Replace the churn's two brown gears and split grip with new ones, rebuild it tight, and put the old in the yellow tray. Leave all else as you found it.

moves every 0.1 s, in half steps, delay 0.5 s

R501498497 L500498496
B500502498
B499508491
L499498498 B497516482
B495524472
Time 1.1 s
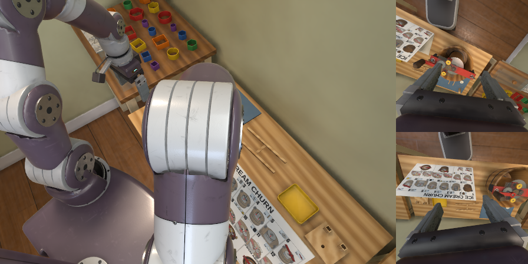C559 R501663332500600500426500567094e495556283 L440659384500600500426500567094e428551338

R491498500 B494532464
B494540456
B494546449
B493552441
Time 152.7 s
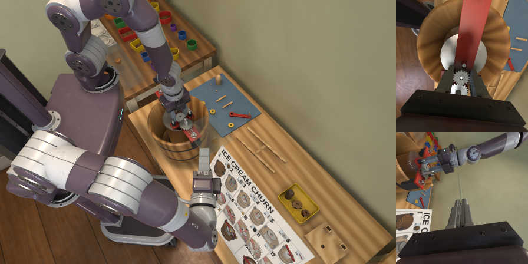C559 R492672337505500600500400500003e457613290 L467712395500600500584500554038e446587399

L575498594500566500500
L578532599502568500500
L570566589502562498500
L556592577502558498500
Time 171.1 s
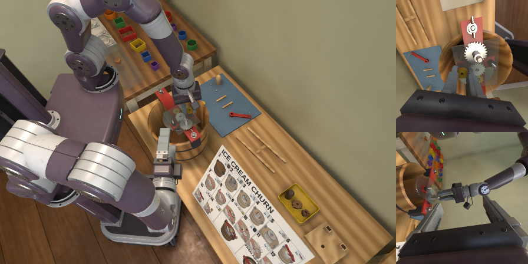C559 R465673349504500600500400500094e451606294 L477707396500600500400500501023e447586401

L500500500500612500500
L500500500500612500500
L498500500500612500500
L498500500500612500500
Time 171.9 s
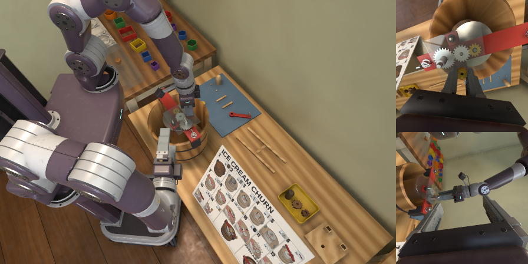C559 R465673348504500600500400500094e451606294 L477707396500600500511500599023e447586401

L498500500500612500500
L498498500500612500500
L500498500500612500500
L500498500500612500500
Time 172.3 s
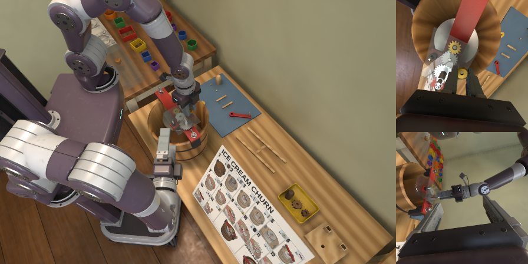C559 R465673349504500600500400500094e451606294 L477707396500600500581500558023e447586401

L498498500500610500500
L498498500500610500500
L498498500500612500500
L498498500500604500500
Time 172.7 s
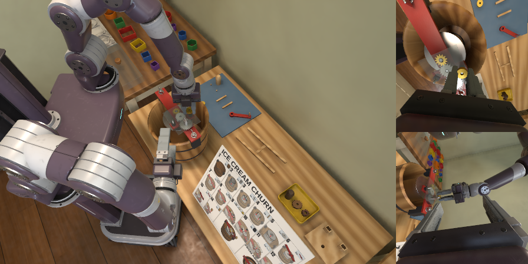C559 R465673349504500600500400500094e451606294 L477707396500600500598500478023e448586401

L498498500500564500500
L498498500500524500500
hold
hold
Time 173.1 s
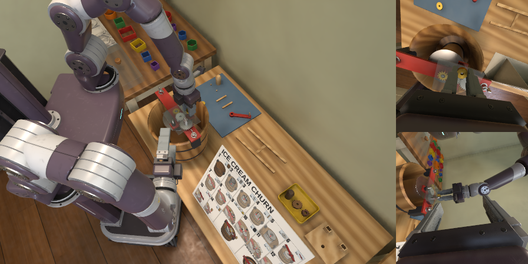C559 R466673349504500600500400500094e451606294 L477707396500600500550500413023e448586401

L498498500500500498514
L498498500500500500512
L498498500500500500500
hold
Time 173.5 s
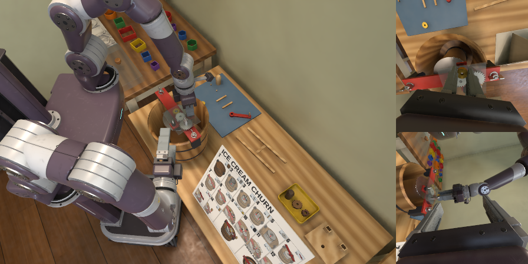C559 R465673349504500600500400500094e451606294 L477707396500600500523500403023e448586401

L498498502500492500500
L498498502500454500500
L498500502500412500500
L498500500500392500500
L500498500500388500500
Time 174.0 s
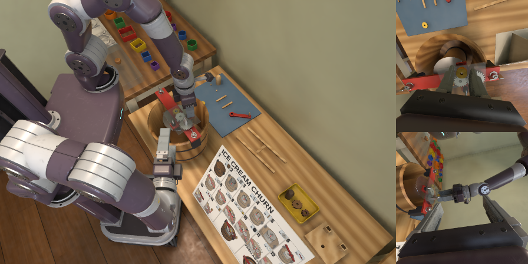C559 R466673348504500600500400500094e451606294 L477707396500600500523500403035e447586401

L500498500500388500500
L498500502500390500500
L498500502500388500500
L498498500500390500500
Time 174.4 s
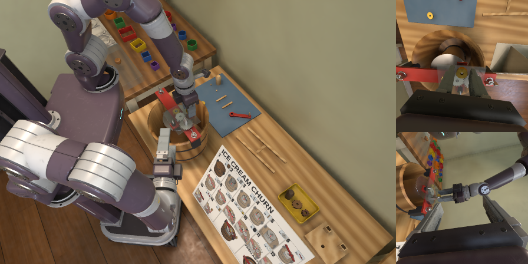C559 R465673348504500600500400500094e451606294 L477707396500600500562500422035e448586401

L498498500500388500500
L498498502500390500500
L498498502500390500500
L498498500500388500500
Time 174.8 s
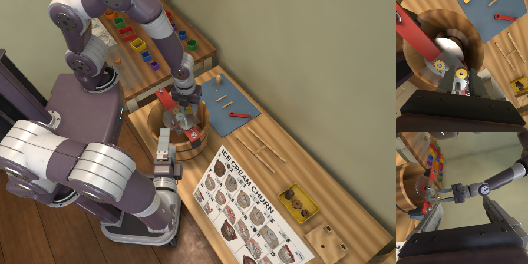C559 R465673348504500600500400500094e451606294 L477707396500600500600500494035e448586401

L498500500500388500500
L498500502500388500500
L498498502500388500500
L498498500500390500500
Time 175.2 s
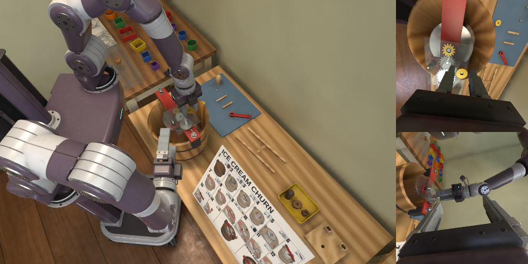C559 R465673348504500600500400500094e451606294 L477707396500600500572500569035e448586401

L498498500500390500500
L498498502500390500500
L500498502500388498500
L500500500500388498500
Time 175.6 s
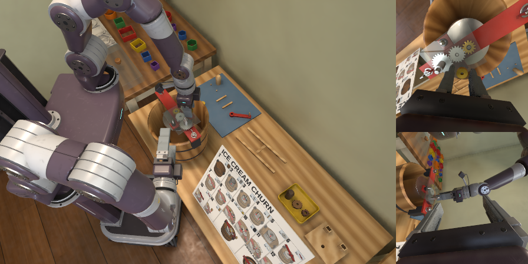C559 R466673348504500600500400500094e451606294 L477707396500600500496500600035e448586401

L498500500498388500500
L496498499498390500500
L496498501500390500500
L498498502500390500500
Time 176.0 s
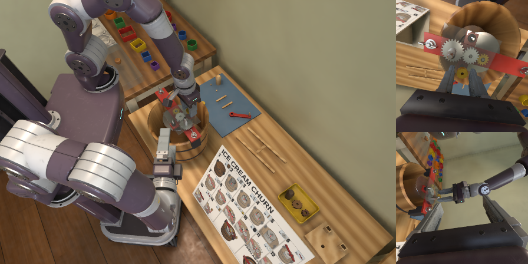C559 R465673348504500600500400500094e451606294 L477707396500600500424499565035e448586401

L500498500500390500500
L498498500500396500500
L498500500500436500500
L498500500500478498500
